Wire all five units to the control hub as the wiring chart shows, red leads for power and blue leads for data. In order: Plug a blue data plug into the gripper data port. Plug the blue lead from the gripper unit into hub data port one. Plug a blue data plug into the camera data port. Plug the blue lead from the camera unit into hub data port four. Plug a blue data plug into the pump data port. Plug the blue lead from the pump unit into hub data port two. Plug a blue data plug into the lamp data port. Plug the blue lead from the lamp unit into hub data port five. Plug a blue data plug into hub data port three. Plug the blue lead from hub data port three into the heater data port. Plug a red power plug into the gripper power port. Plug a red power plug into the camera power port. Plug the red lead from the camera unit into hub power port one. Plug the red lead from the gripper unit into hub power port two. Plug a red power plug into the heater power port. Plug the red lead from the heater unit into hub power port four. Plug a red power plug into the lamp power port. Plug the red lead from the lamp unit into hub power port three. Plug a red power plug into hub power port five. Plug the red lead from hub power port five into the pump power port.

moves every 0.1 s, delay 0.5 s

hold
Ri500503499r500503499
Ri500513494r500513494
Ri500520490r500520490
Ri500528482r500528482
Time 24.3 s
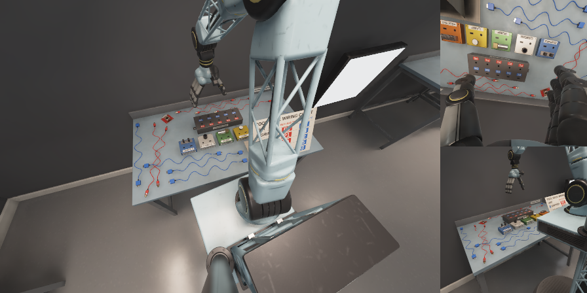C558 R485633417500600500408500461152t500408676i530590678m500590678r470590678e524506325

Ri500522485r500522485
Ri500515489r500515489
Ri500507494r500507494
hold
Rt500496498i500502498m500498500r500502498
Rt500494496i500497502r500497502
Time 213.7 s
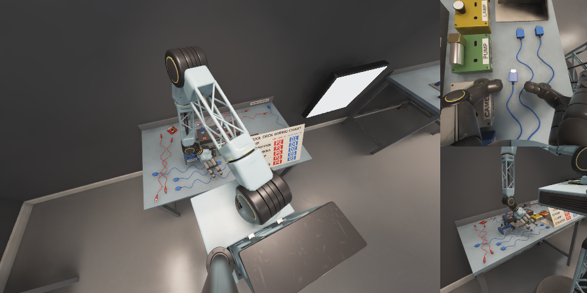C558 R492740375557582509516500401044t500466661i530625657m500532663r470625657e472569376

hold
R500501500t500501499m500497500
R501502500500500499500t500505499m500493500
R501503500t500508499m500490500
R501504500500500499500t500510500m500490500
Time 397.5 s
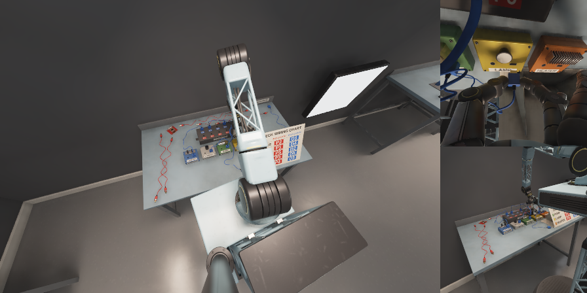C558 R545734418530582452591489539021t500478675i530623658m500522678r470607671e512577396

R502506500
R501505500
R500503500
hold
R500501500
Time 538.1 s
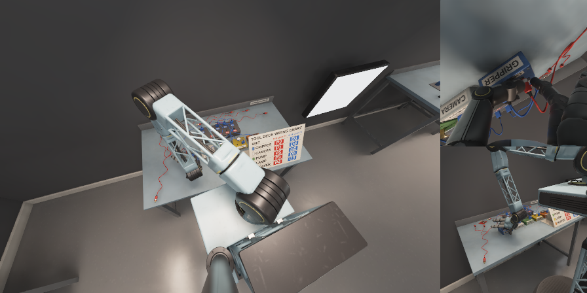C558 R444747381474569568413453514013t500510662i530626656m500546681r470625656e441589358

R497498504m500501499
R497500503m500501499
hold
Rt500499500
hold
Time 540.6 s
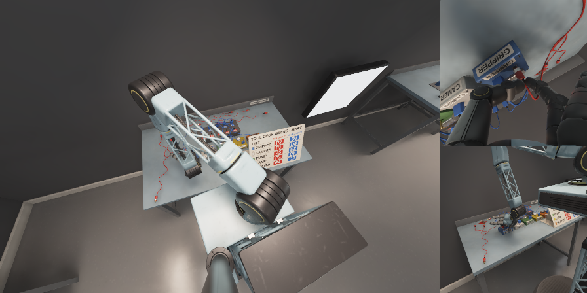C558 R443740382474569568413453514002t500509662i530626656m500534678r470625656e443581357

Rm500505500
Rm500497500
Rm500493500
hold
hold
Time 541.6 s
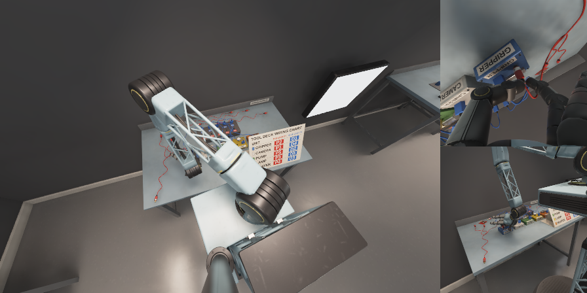C558 R444740382474569568413454514002t500510662i530626656m500535679r470625656e443580357

R500502500
R500502500
R500503500
hold
R500503499
R499503499
R499503500
R499503500m500499499
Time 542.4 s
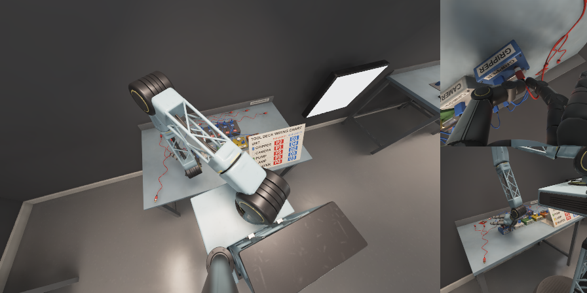C558 R444740382474568568413453514001t500511661i530626656m500535679r470625656e443581357

R500504500m500498499
Rm500497498
R500504501m500495498
Rm500494498
R500504501m500493499
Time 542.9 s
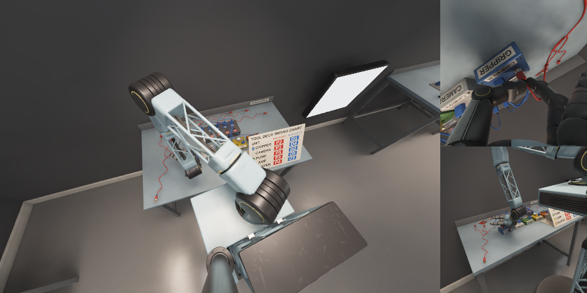C558 R443741382474568568413453514000t500513659i530626656m500535679r470625656e443582357

Rm500491499
R500504501
R500505500
Rm500498501
Rm500496501
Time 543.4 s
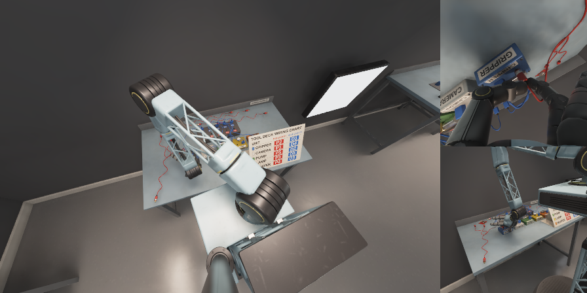C558 R443742382474568568413453514000t500514657i530626656m500536677r470625656e442583357

Rm500494501
Rm500490499
R501503501m500487498
Rm500485497
R501501501
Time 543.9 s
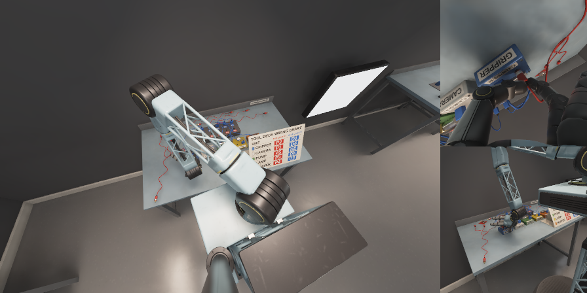C558 R443743382474568568413453514000t500513658i530626656m500537678r470625656e442584357

R501498501
R501494502
R501491502
R501488501m500503500
R501487500m500508499
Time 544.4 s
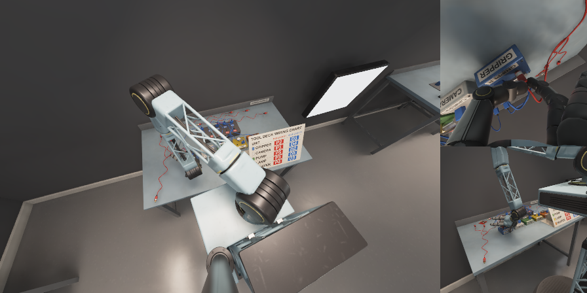C558 R443743381473568568413453513000t500514658i530626656m500537679r470625656e442584357

R501490500m500510499
Rm500504500
R500501500m500499500
hold
R500500500
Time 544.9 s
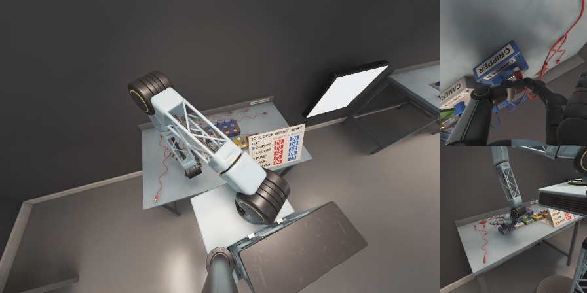C558 R443739382474569568413453513000t500509662i530626656m500530678r470625656e443579356

Rm500498500
hold
Rt500481510i500498501m500499500r500499501
R499498500498502497500t500470514m500496500
R497496500495504493500m500493500
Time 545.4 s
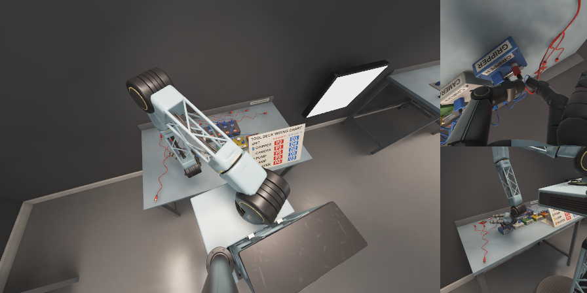C558 R443737382474569568413453514003t500510662i530626656m500536678r470625656e444577355

R494495500493505491500m500490500
R494495500493505490500i500501500m500489500
R494495501493505490500t500500501m500499500
R494495501493506490500t500510497i500497503m500489496r500498502
R494496501493506490500t500499500i500499501m500498500r500500499
R493497502493506490500m500497501
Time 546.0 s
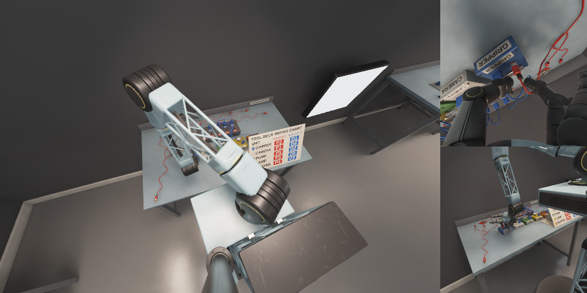C558 R443736382481573566410460519022t500485674i530624657m500530678r470625657e444573353

R493498502493505491500m500500502
R493497503494505491500t500502500m500497499r500503497
R495498503495505492500t500511497i500497503m500486495r500501499e492498483
R496499502495505492500t500499500i500500499m500499500r500505496e501500501
R499500503495504493500t500495501i500500499m500501502r500503497
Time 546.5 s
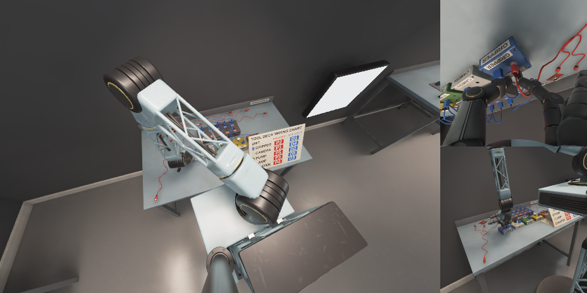C558 R441734382499581558407477530011t500486674i530623658m500520676r470623658e442562342

R500500502496502496500i500502498r500505496
R500500499r500505496
Rm500501500
hold
hold
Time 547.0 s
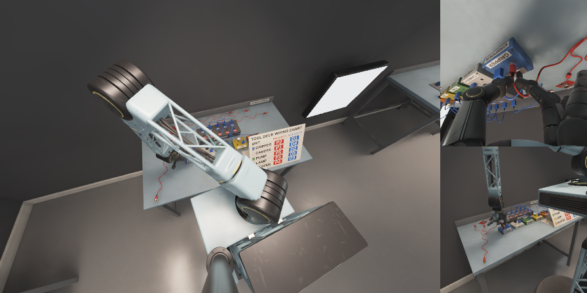C558 R438733383517586548408495540003t500487674i530623659m500513675r470619662e439560333

hold
R501501500t500502500m500498500
R501502500t500501500
R501503501t500507498i500496503m500488496r500497503
R500503501t500501500i500500501m500499500r500499500
R501504500t500503499m500496499
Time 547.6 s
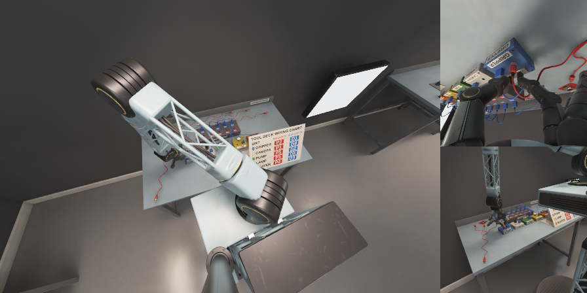C558 R438734383521587545409500542016t500479676i530625657m500518678r470625657e440560335

R501504500t500510496i500497503m500487494r500498502
R500503500t500500501i500501499m500501501r500503497
R500502500t500503499i500499501m500496499r500504497
R500502499t500506498i500493505m500490496r500499501
R500503500t500509497m500486495r500494505
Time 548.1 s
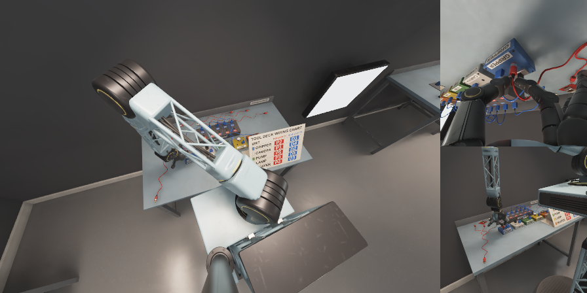C558 R438735383521587545409500542005t500483675i530622658m500512676r470624658e439561335

R499503500t500507498i500492506m500489496r500491507
R500504500t500506498i500492505m500491497r500491507
R500505499t500505499i500492505m500493498r500493505
R500505499t500503500i500492505m500496499r500494504
R500506499t500502500i500493504m500497500r500497502
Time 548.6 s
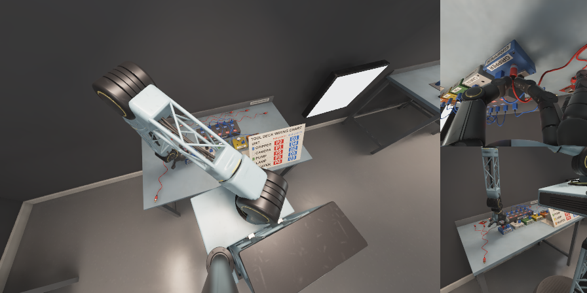C558 R438736383521587545409500542001t500485674i530622659m500510676r470622660e438562335

Rt500501500i500495503m500498500r500498501
R500505500i500497502m500499500r500501499
R500505500i500502499m500499500r500503498
R500505501t500500501i500506497m500499500
R500504501i500509495m500499500r500504497
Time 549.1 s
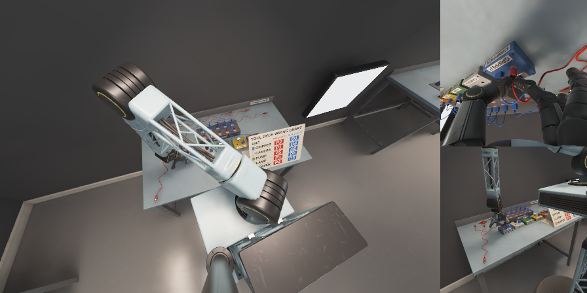C558 R438737383521587545409500542001t500485675i530608669m500510676r470609669e438563335

R501504500i500509495m500500501r500505496
R501504500i500507495r500506496
R500504500i500506496r500506496
Ri500504496r500504496
Ri500504497r500504497
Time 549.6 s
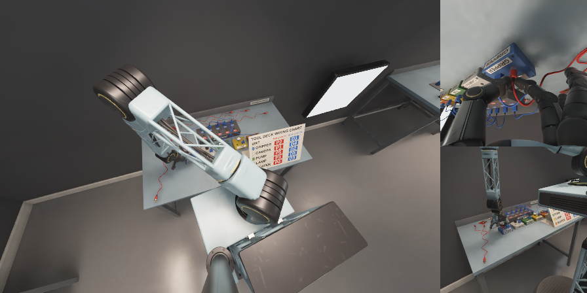C558 R438738383521587545409500542003t500485675i530608669m500511677r470611668e437564336

Ri500503497r500504497
hold
Rr500504496
R501503500t500497500i500503497m500503501r500503497
R501502500t500494500i500507494m500508501r500503497
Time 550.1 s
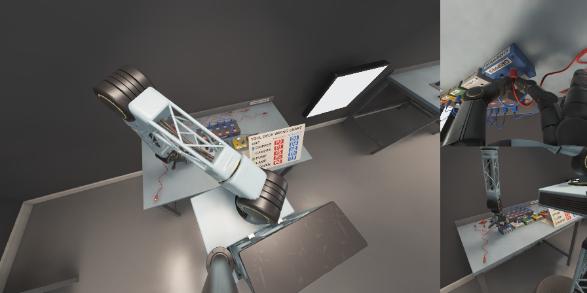C558 R438739383520587545409500542003t500485676i530619662m500511677r470617663e437565336

R501501500t500492500m500510501
R501498500t500492500m500509500
R500495500t500495500
R500492500t500498500m500502500
R499487498i500501499
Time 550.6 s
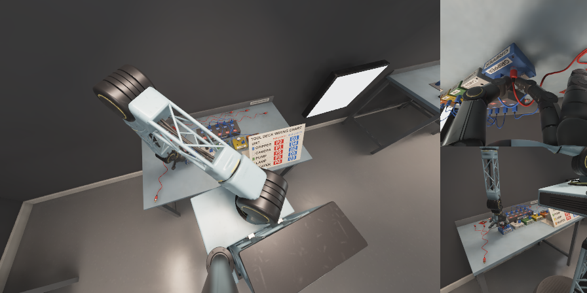C558 R438738383520587545409500542004t500485676i530617663m500512677r470622659e437565336

R498481496
R496476492497501503500m500499500
R493476487494501506500
R492478483490501508500i500502498
R492482480488501510500
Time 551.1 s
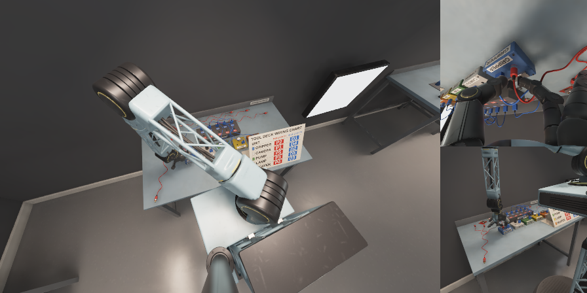C558 R438737383520587545409500542023t500476676i530624658m500522678r470624657e438563335

R491483480487501511500
R492485482488501510500
R495491490493501506500
hold
hold
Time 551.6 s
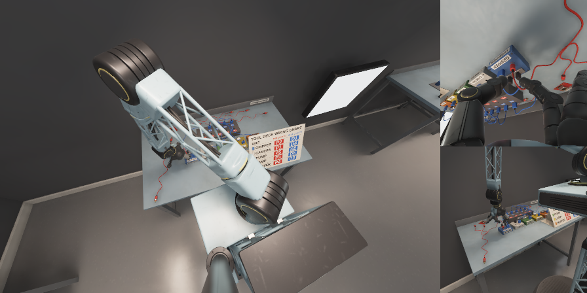C558 R434725376513592536410496543022t500476676i530623659m500522678r470624657e448550336

R500500500
R500498498498500502500
R496491489493500506500
R492488481489501509500
R490493477487501511500
